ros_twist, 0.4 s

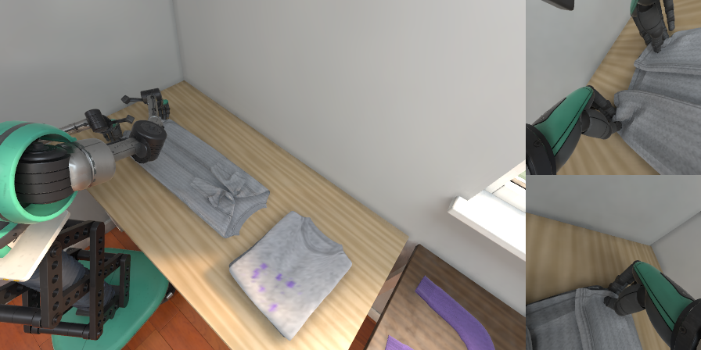R 661 -155 17, -3 -1 -100, 96 29 -4, 2, tips 17 33 125, 21 50 125, 4 50 125, -13 48 122, -28 49 109. L 498 -44 17, -2 -2 -100, -92 -39 3, 3, tips 15 -34 125, 21 -53 126, 3 -52 127, -13 -47 122, -28 -49 109. Base. Camera -253 -624 887, 61 -4 -79, 8 -99 11

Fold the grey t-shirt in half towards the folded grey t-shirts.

right_twist: {linear: {x: -0.001, y: 0.000, z: 0.001}, angular: {x: 0.00, y: 0.00, z: 0.00}}
right_gripper: {position: 0.000}
right_thumb: {thumb_x: 0.007, thumb_y: 0.051, thumb_z: -0.028}
right_index: {index_x: -0.003, index_y: -0.028, index_z: -0.016}
right_middle: {middle_x: 0.001, middle_y: -0.013, middle_z: -0.006}
right_ring: {ring_x: 0.000, ring_y: 0.000, ring_z: 0.000}
right_little: {little_x: 0.000, little_y: 0.000, little_z: 0.000}
left_twist: {linear: {x: 0.000, y: 0.000, z: 0.000}, angular: {x: 0.00, y: 0.00, z: 0.00}}
left_gripper: {position: 0.000}
left_thumb: {thumb_x: 0.006, thumb_y: -0.053, thumb_z: -0.028}
left_index: {index_x: -0.002, index_y: 0.028, index_z: -0.015}
left_middle: {middle_x: 0.001, middle_y: 0.017, middle_z: -0.009}
left_ring: {ring_x: 0.000, ring_y: 0.000, ring_z: 0.000}
left_little: {little_x: 0.000, little_y: 0.000, little_z: 0.000}
cmd_vel: {linear: {x: 0.000, y: 0.000}, angular: {z: 0.000}}
